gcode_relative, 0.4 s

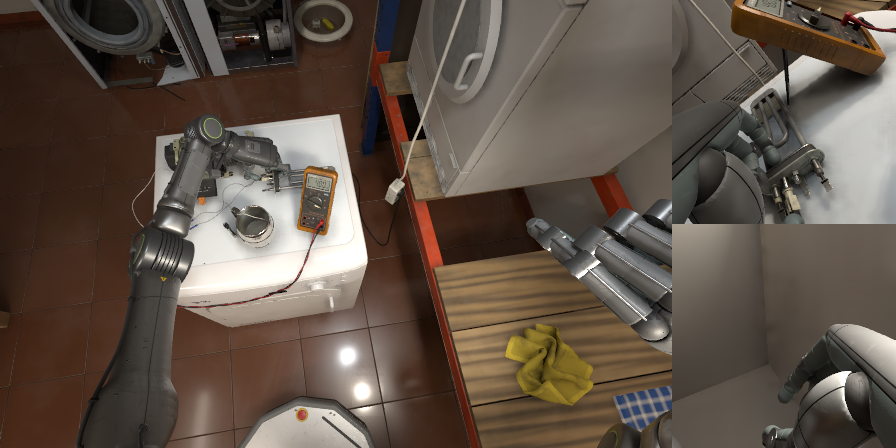R 578 60 663, 30 88 -36, -51 47 72, 14, tips 18 33 148, 18 79 149, 7 52 88, -12 48 78, -25 47 71. L 694 624 19, 3 -3 -100, -67 74 -4, 35, tips 18 -19 134, 18 -92 135, 8 -52 88, -12 -48 78, -25 -47 71. Camera 372 153 965, 31 22 -93, 59 -81 1

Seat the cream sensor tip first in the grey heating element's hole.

T1 G91 G1 X-0.3 Y-0.3 Z0.1 A0.0 B0.0 C0.0 S13.9
T2 G91 G1 X0.1 Y-0.2 Z-0.5 A0.0 B0.0 C0.0 S18.7
T2 M100 (thumb) -0.9 -3.5 3.3
T2 M100 (index) 0.0 4.3 2.2
T2 M100 (middle) 0.0 0.1 -3.0
T2 M100 (ring) 0.0 0.0 -3.2
T2 M100 (little) 0.3 0.1 -1.8
